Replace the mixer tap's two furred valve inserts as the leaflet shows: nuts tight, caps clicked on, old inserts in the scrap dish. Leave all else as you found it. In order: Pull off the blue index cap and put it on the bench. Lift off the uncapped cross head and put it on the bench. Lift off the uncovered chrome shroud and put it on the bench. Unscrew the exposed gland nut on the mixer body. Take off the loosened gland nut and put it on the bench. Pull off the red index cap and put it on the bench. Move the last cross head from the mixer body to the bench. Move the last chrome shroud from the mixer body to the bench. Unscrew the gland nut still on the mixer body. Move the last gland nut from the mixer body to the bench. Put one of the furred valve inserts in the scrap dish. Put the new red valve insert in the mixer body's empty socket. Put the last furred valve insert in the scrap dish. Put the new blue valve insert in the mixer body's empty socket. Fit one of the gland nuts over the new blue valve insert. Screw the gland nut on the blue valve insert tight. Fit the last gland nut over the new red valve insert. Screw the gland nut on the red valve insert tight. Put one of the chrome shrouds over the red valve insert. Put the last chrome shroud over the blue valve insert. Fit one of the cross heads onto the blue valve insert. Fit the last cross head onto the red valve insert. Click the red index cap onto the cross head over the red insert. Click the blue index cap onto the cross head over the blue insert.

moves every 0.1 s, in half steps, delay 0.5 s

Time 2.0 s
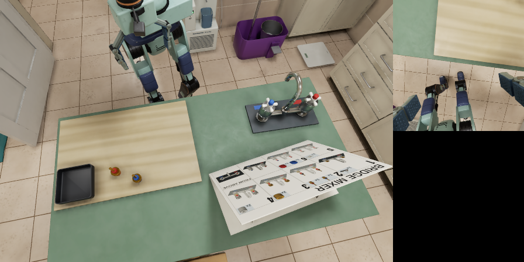C566 R461622367500600500418500443138e455517447

hold
B502502495
B508507483
B516513467
B524519452
B530523441
B534526433
B534526432
B532524436
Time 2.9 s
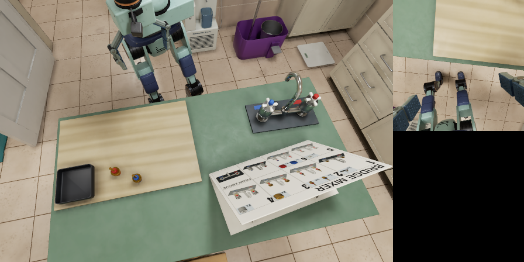C566 R460622365500600500415500447138e458517446

B528522442
B522517454
B515512468
B507505486
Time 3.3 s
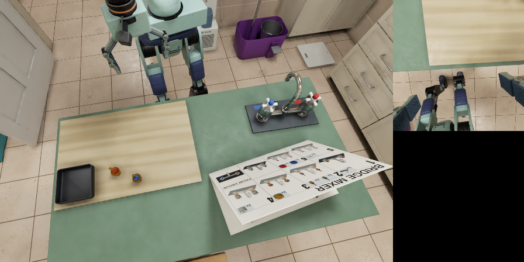C566 R458622358500600500407500464138e470517438

hold
hold
hold
hold
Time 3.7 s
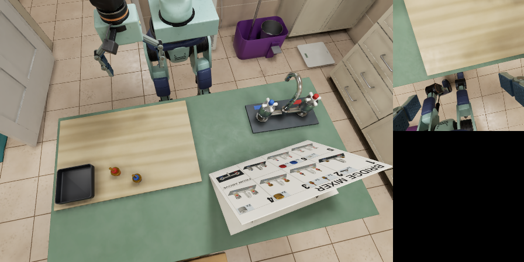C566 R454622354500600500402500478138e478517431

hold
R525504499500496500460
R555508495500490500460
R586512492498484501460
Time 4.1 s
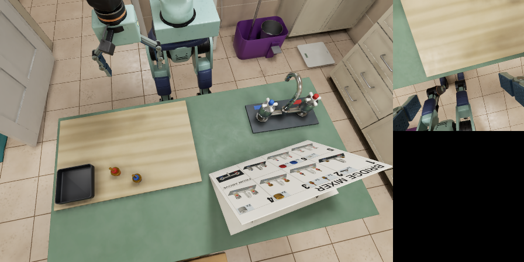C566 R454622354500600500402500479138e478517431

R604516492500480500460
R616518492500478500460
R618518491500480500460
R619518490499480498460
R619518490501478497460
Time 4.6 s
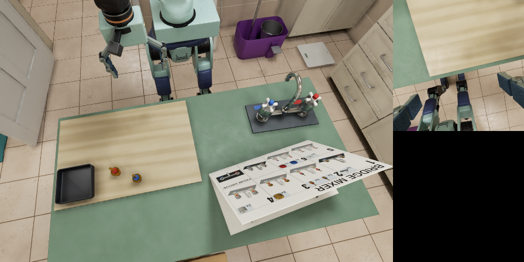C566 R462623353500600500404500474124e479517432

R618518491501478497472
R617518490499478498500
R619518490499478498500
R617516490499478498500
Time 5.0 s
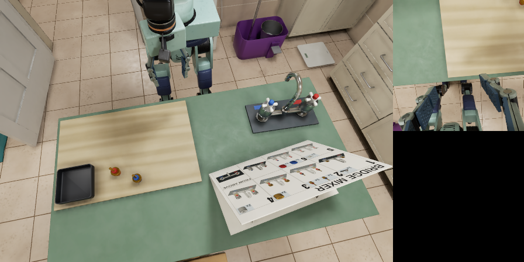C566 R487627352499600500409499459067e483517429

R617518490499480498500
R615518491499480498500
R618518491501478497500
R618518491501478497500
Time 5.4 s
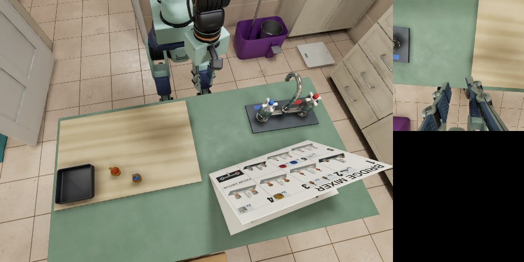C566 R512631350499600500417499444032e490519422

R615516491499480498500
R611516491499480498500
R588514492499484498500
R561510494499488498500
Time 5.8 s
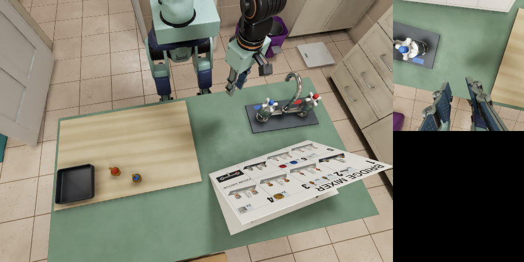C566 R538635348499600500427499432032e500524413

R531504498
hold
hold
R497498499499500498500
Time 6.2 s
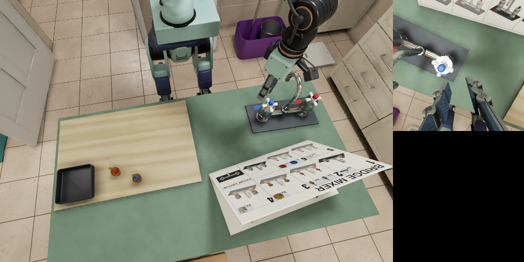C566 R563639346499600501438500421032e512531404

R498504501
R500532507
R500558512
R499562510
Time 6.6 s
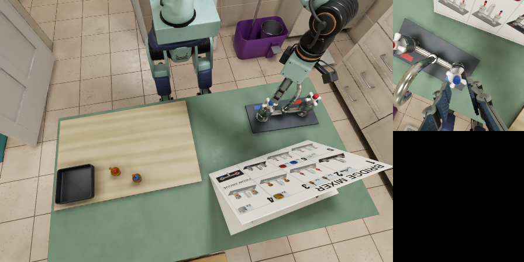C566 R569640346499600500441500419032e514533403

R499548505
R498526501
hold
R500500500
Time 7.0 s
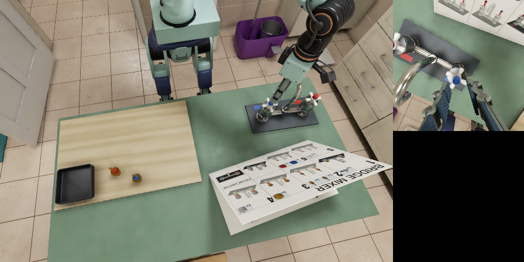C566 R569644347500600500441500419032e515534402

R500500500500500500477
hold
hold
hold
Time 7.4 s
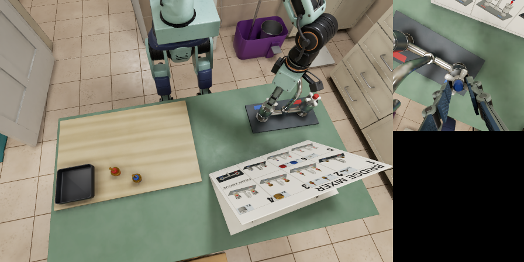C566 R568653348500600500441500419032e516536401

hold
hold
hold
hold
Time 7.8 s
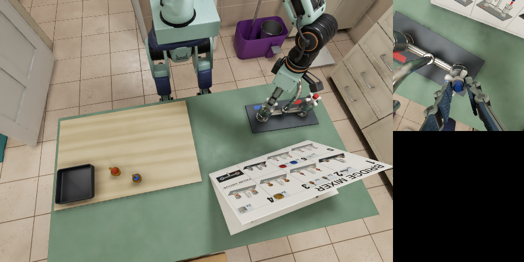C566 R568653348500600500441500419018e516536401

R499478498
R496458500
R484460500
R469484499
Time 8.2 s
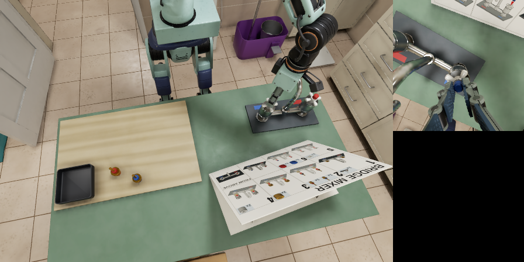C566 R569653348500600500441500419017e516536401

R446514495
R423540494
R419564496
R430580495
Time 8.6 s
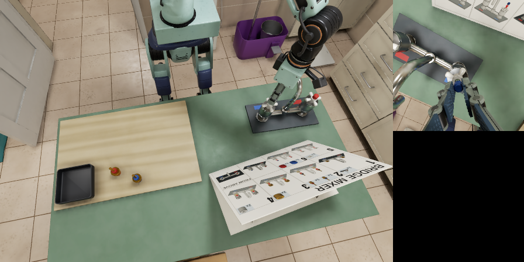C566 R567647348500600500441500419017e514533403

R440592496e505520469
R446596495
R466588497
R486576499
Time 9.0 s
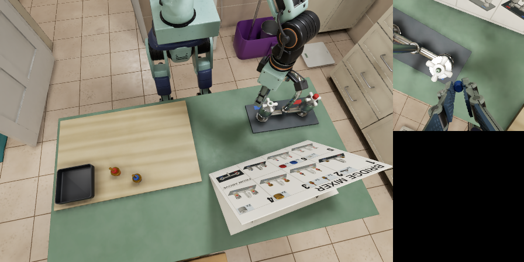C566 R552654347500600500441500419017e508531402

R497552502
R498530501498500501515
R500512500499500498512
hold
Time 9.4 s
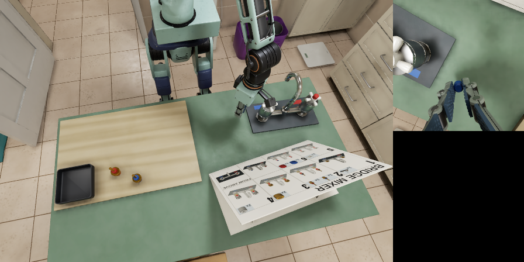C566 R541674346500600501441501419017e510538393

R500500500500500500500
hold
hold
hold
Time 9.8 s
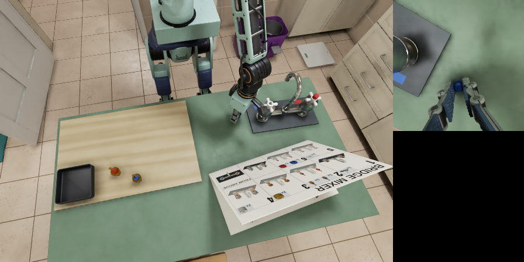C566 R541682346500600500441500419025e512541390

R500472500
R502442499500500500526
R513410502
R527394503
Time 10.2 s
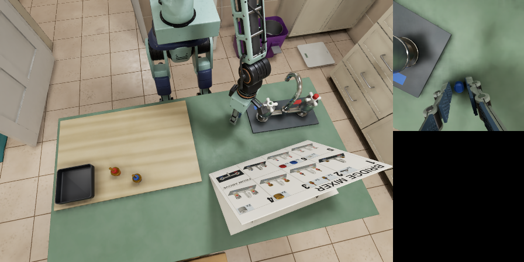C566 R541682346500600500441500419029e512541390

R541392504
R553404504501498502500
R577432506
R595464507
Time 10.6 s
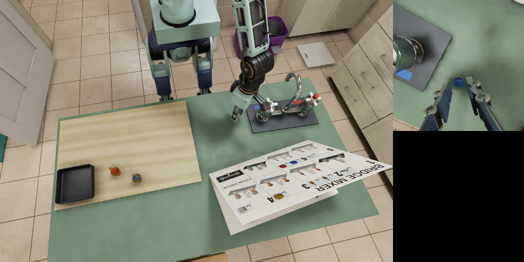C566 R542671346500600500441500419037e509536396

R589486506
R568496505
R533502501
R512502500499498498500
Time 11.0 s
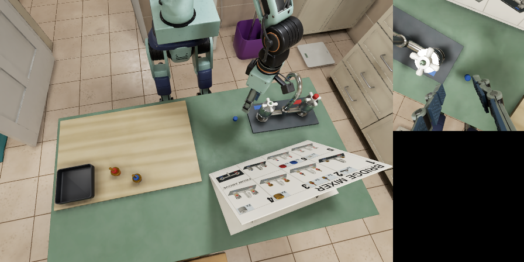C566 R554650347500600499442500419055e509531404

hold
hold
R500522500
R500542500
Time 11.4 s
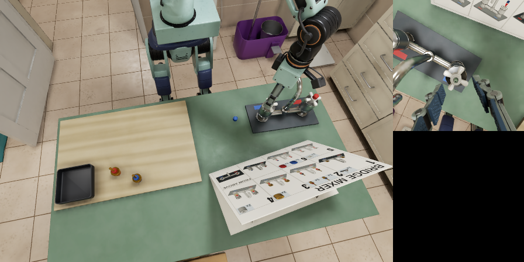C566 R568649348499600500442499418055e516534402

R500544500
R500532500
R500518500
hold
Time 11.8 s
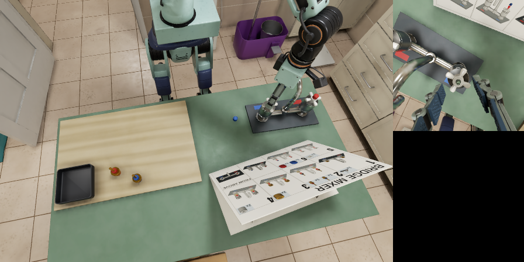C566 R568651348500600499443499418055e516535402

hold
R500500500500500500474
R500500500
hold
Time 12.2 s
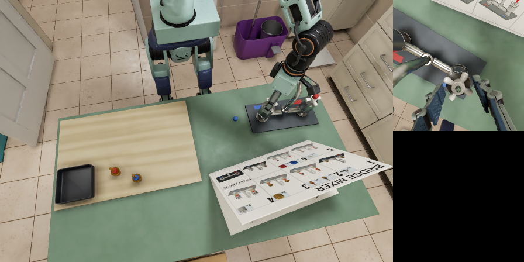C566 R568658348500600500443500418055e518537400

hold
hold
hold
hold
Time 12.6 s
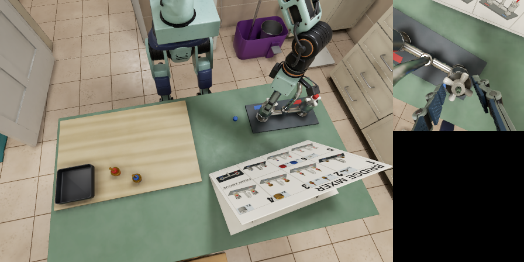C566 R568658348500600500443500418044e518537399

hold
R500476500
R498450501
R495438503
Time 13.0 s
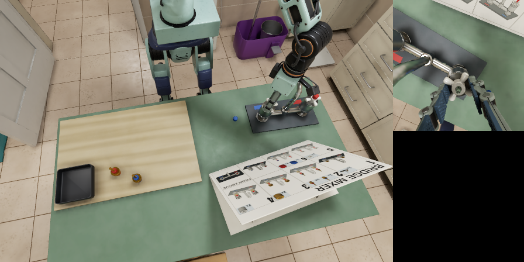C566 R568658348500600500443500418039e518537399

R490446506
R472474516
R450508529502502499500
R434542538
R427562542
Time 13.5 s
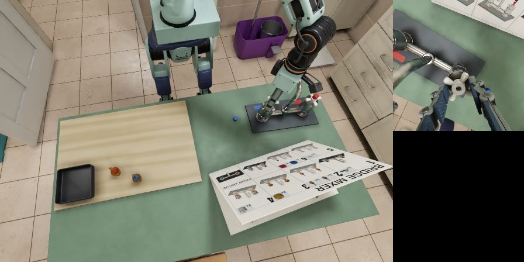C566 R568651348500600499443499418039e515534403

R426574543
R429576541
R433576539
R441574534
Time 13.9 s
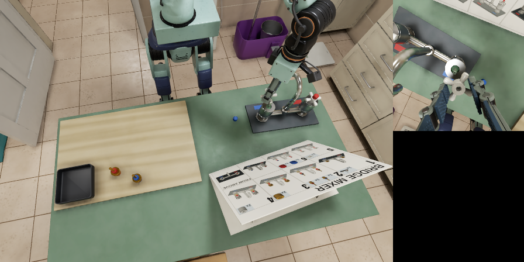C566 R560648353501600500442500418039e509529407

R464570521
R484568509501502502500
R497552502
R502528499498500501515
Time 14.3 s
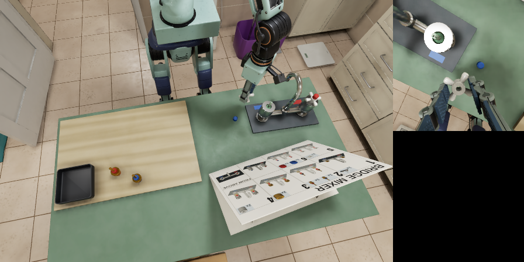C566 R544664362501600500442500419039e506529406

R500510500497500499513
hold
R500500500500500500500
hold
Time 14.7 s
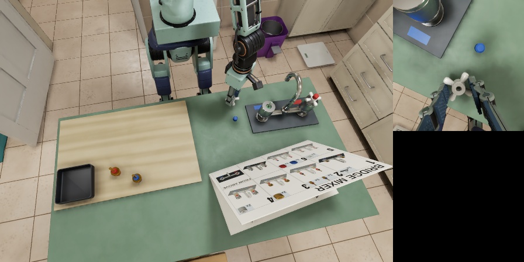C566 R538680366500600501441501419039e510534399

hold
hold
R500476500
R502452499500500500511
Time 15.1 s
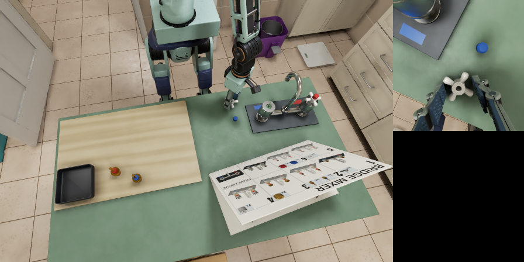C566 R538682366500600500441500419052e511535399

R510432494
R524426486
R545422474
R560420465
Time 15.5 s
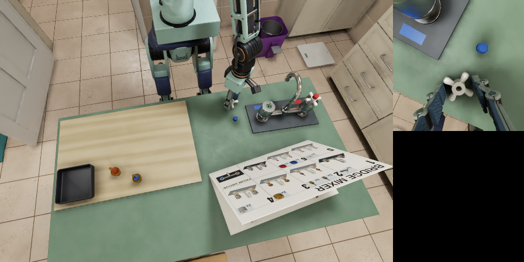C566 R538680366500600500441500419052e510534400

R567422461
R567430461
R569452460
R573478458
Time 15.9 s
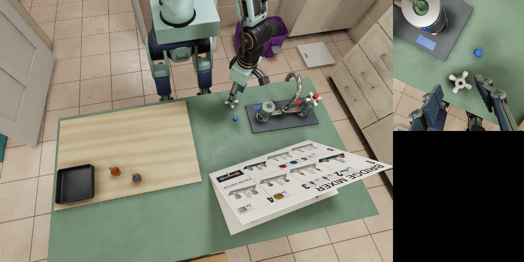C566 R543664363500600499441500419063e506528407

R564494463
R548500472
R524500486
R507500496
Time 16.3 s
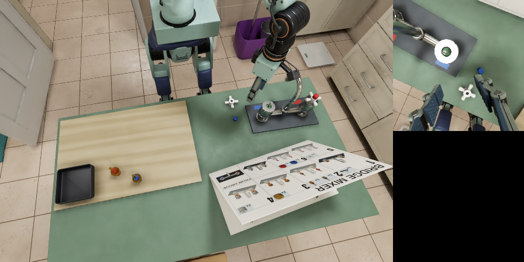C566 R558650354500600500441500419063e509529407

hold
hold
R500520500
R500540500
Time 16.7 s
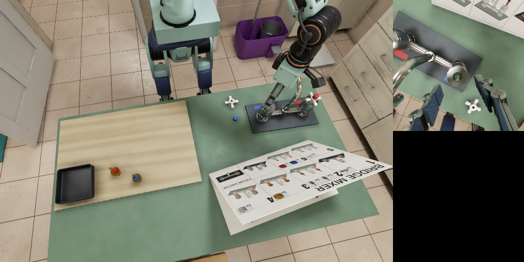C566 R568649348499600500441500419063e515534402

R502558499
R502560499
R501548502
R500528500
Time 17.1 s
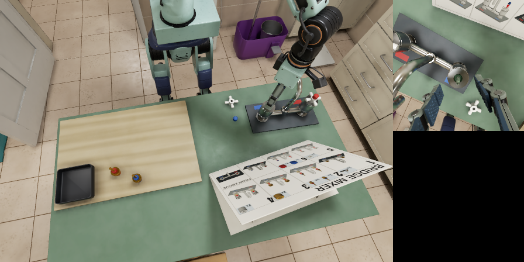C566 R568650348500600500441500419063e515535402

R500512500
hold
hold
R500500500500500500476
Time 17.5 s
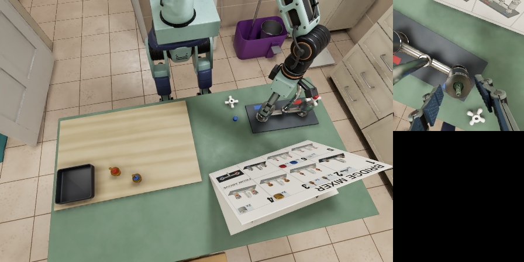C566 R569662348500600500441500419063e519539398

hold
hold
hold
hold
hold
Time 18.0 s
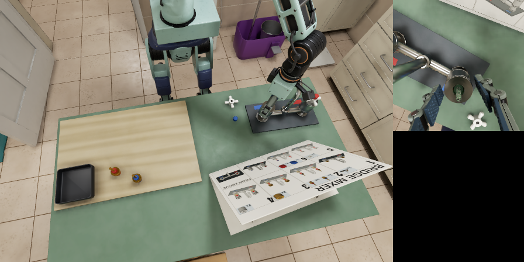C566 R569664348500600500441500419063e519540397

hold
hold
R500474500e496490514
R498446501e488478523
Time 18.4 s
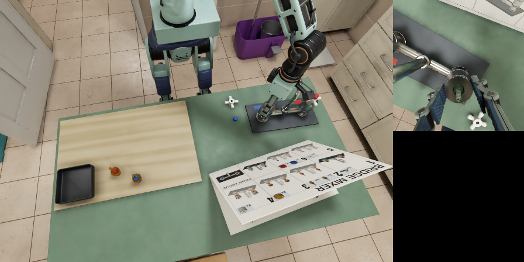C566 R569664348500600500441500419048e519540397

R500414500
R498402501
R494414501
R483442503
R459484505
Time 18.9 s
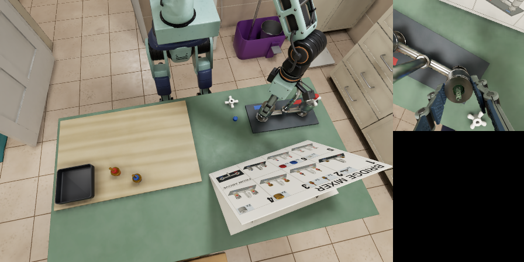C566 R569660348500600500441500419048e518537400

R433514509
R410534513
R398540516
R393544516
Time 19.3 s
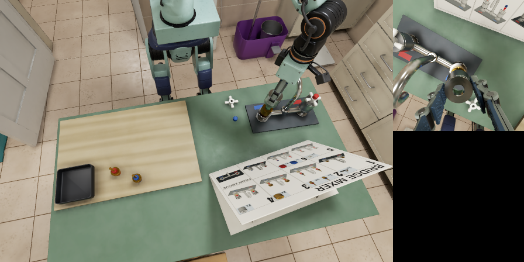C566 R568642348500600499441500419048e512531406

R393544516
R393544516
R392544517
R393542516
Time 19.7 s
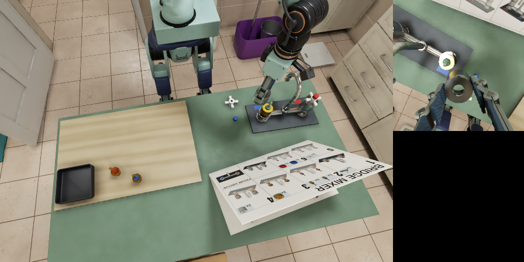C566 R552645351500600500441500419048e504527409

R395544515
R407542515
R424544512
R453552507
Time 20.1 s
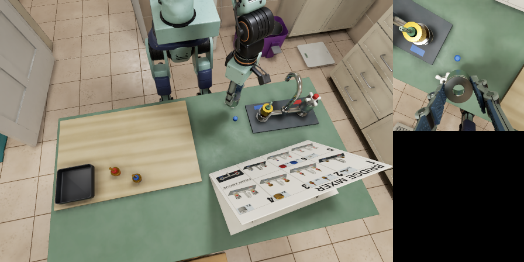C566 R528655354501600500441500419048e496524410

R479560503
R496548500
R500530500500500500514
R500512500500500500512
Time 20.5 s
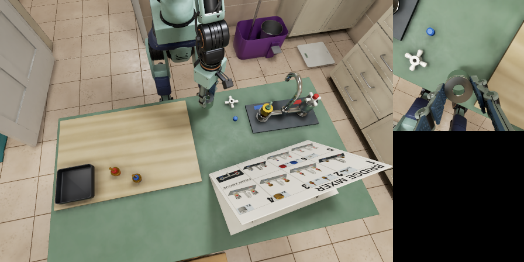C566 R507664357501600500441500419048e490524407

hold
hold
hold
hold
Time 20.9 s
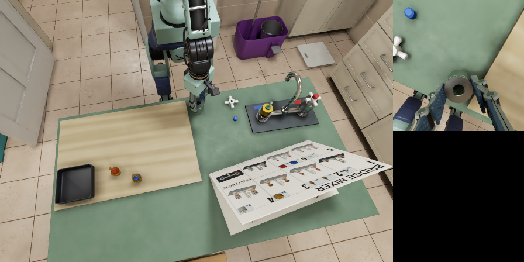C566 R502676358500600500441500419048e492529399

R500472500500504500500
R503446501500514500494
R515438498500544500500
R536444495500576500500
R566456489500598500500
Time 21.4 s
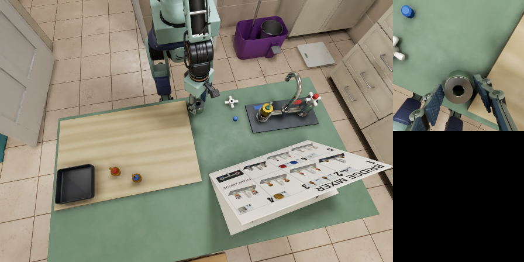C566 R502676358500600500441500419060e492529399

R590468487500608500500
R600472485502612499500
R600472485502612499500
R600470485499614498500
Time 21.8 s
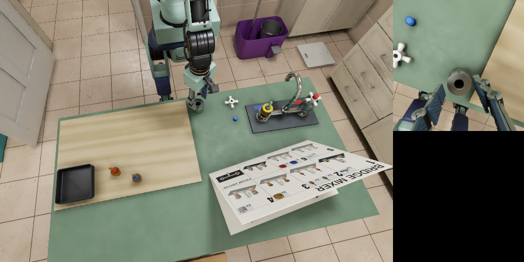C566 R504666357500600500424500435054e493524409

R602472484499614498500e562516515
R602472484499616498500
R602472484500614500500
R602478484501614497500
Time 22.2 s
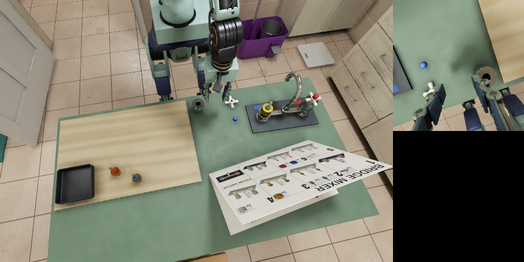C566 R524658355500600500401500510054e504525412

R600486485499610498500
R583494488499592498500
R562498491499568498500
R534500494499540498500
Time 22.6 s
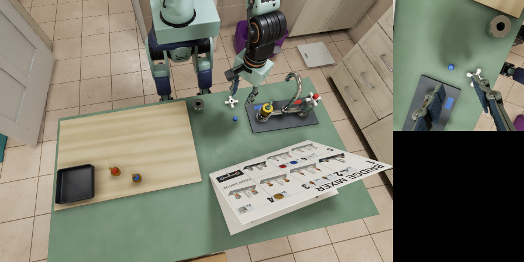C566 R546652351499600500443500582054e517530415

hold
hold
hold
hold
